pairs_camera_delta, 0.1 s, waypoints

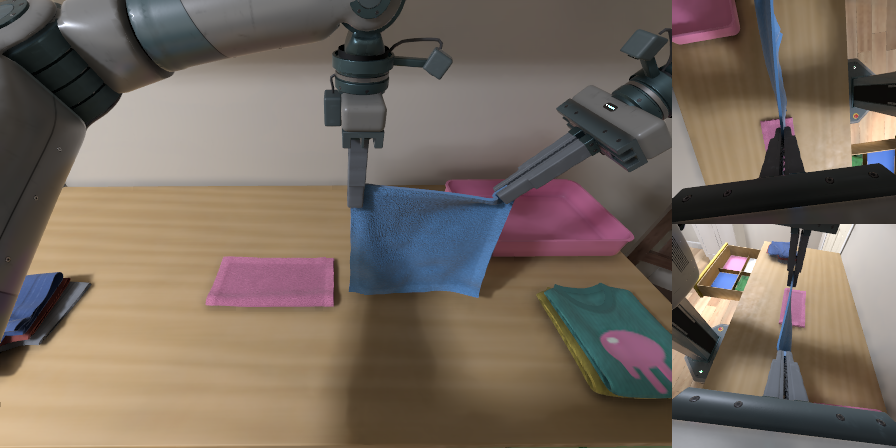R 265 -50 459, -65 56 51, 0 -67 74, 3. L 30 -42 466, 0 74 67, 0 67 -74, 3. Base. Head 0 42. Camera 1312, 0 -74 -67

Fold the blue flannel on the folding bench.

R: position x=+0 y=-1 z=+0 rotation rx=+0.0 ry=+0.1 rz=-0.1 grip=-2 | L: position x=+0 y=+0 z=+1 rotation rx=-0.4 ry=+0.1 rz=-0.5 grip=-3 | base forward=+0 left=+0 turn_left=+0.0 | head pan=+0.0 tilt=-0.7
